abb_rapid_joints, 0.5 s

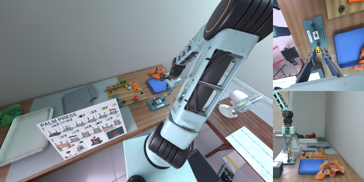R joints 46 29 17 116 -13 37 -121, 397 -226 140, 0 0 -100, 98 19 0, 21. Torso joints 406. Base. Camera -6 119 736, 62 -13 -78, -21 -98 0
MoveAbsJ [45.6,28.7,16.7,116.4,-13.4,36.6,-120.9], vmax, fine, tool0;
g_MoveTo 20.5;
Set_torso [405.7];
Set_base [0.0,0.0,0.0];

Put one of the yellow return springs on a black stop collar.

MoveAbsJ [45.3,29.7,16.4,116.5,-13.9,35.6,-120.5], vmax, fine, tool0;
g_MoveTo 0.0;
